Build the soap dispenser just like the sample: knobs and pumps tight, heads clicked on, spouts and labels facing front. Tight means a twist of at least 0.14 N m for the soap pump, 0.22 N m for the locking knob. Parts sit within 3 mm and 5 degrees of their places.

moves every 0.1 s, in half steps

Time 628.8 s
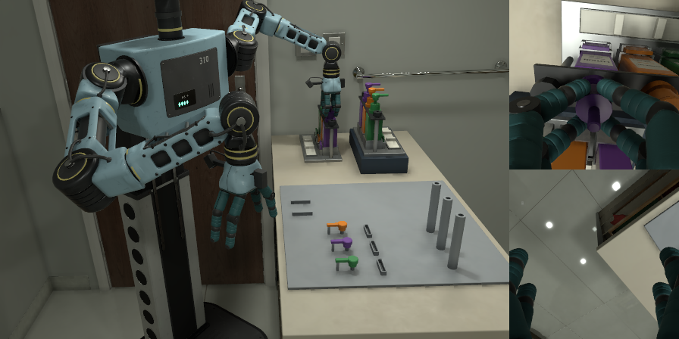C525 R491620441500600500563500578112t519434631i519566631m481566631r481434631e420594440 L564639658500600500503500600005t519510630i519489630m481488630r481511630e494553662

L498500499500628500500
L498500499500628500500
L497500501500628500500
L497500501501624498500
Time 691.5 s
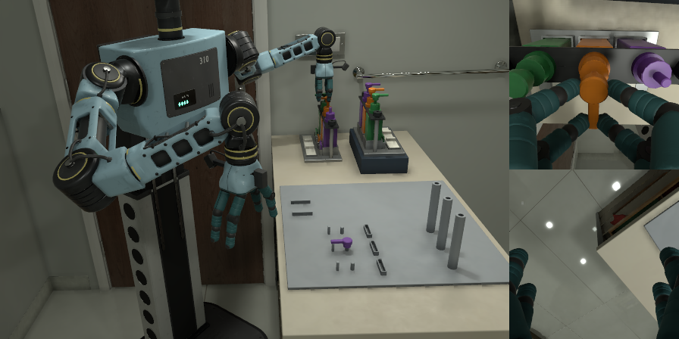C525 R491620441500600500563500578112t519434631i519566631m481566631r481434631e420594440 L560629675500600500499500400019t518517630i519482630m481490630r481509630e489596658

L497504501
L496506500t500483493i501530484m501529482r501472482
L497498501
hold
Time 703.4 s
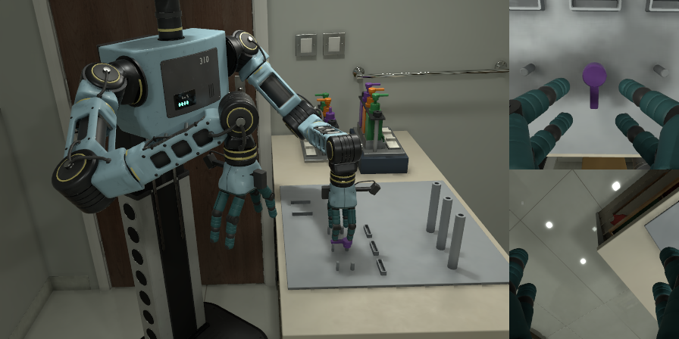C525 R490620441500600500563500578112t519434631i519566631m481566631r481434631e420593440 L548664500501600500499500400042t518529631i519471631m481472631r481529631e530616574

L499520502t500499500i500501500m500502500r500499500
L500524504t500499500i500501500
L500528504i500499500m500498500r500501500
L500526504
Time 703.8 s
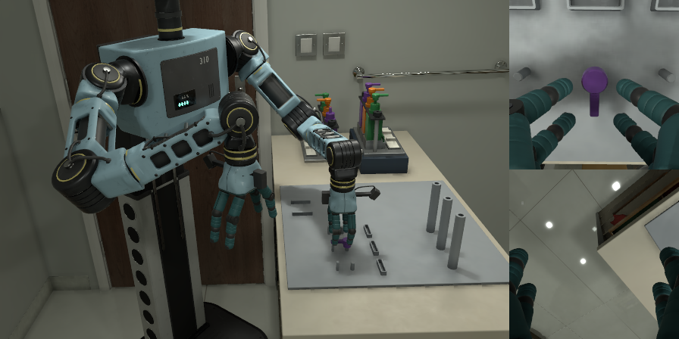C525 R490620441500600500563500578112t519434631i519566631m481566631r481434631e420593440 L548668500501600500499500400037t518527631i519473631m481474631r481527631e530617574

L499522502
L500518500
hold
hold
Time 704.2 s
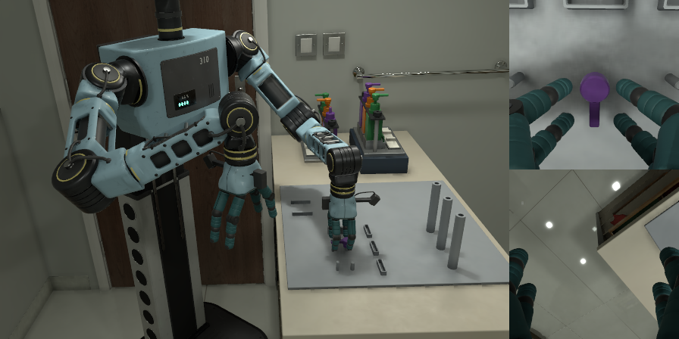C525 R490620441500600500563500578112t519434631i519566631m481566631r481434631e420593440 L548671500501600500499500400037t518527631i519473631m481473631r481527631e529617574

hold
hold
Lt500495500i500505500m500505500r500495500
hold
Lt500495500i500505500m500505500
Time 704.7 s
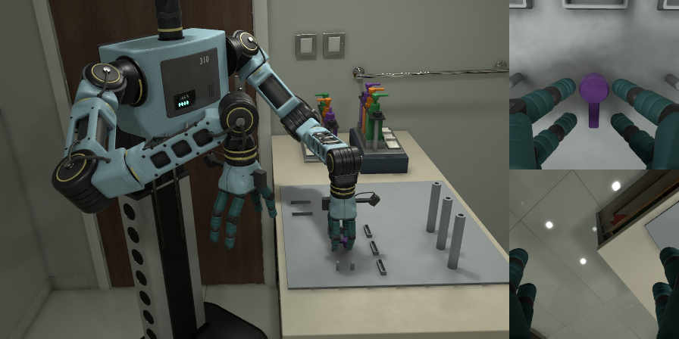C525 R490620441500600500563500578112t519434631i519566631m481566631r481434631e420593440 L548671499501600500499500400031t518523631i519476631m481476631r481524631e529617574

Lt500495500i500505500m500505500r500495500
Lt500495500i500505500m500505500r500495500
Lt500495500i500505500m500505500
Lt501500500i500499500m500505500r500495500
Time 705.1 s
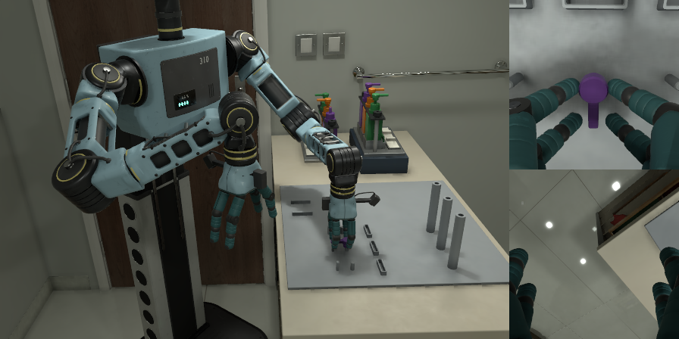C525 R490620441500600500563500578112t519434631i519566631m481566631r481434631e420593440 L548671499501600500499500400023t518519632i519480631m481482631r481519631e529617574

Li500499500m500505500r500495500
L499500504m500505500
Li500501500m500505500r500495500
Lt499500500m500505500r500495500
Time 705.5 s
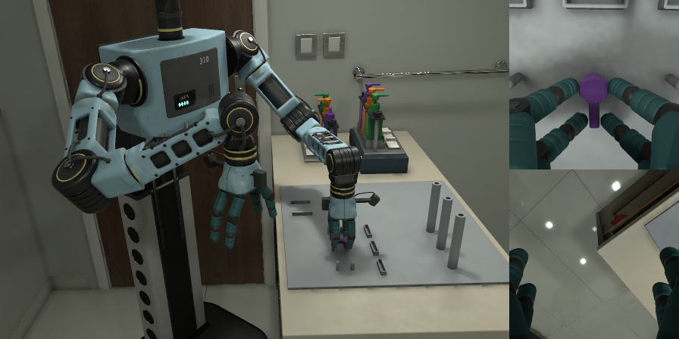C525 R490620441500600500563500578112t519434631i519566631m481566631r481434631e420594440 L548671500501600500499500400025t519520631i519479631m481486631r481514631e529617574

Lm500505500
Lm500505500r500495500
Lt500494498i500508497m500507497r500494497
L499498502t500486495i500520492m500518491r500482491
L499490502t500479491i500530486m500528483r500472483
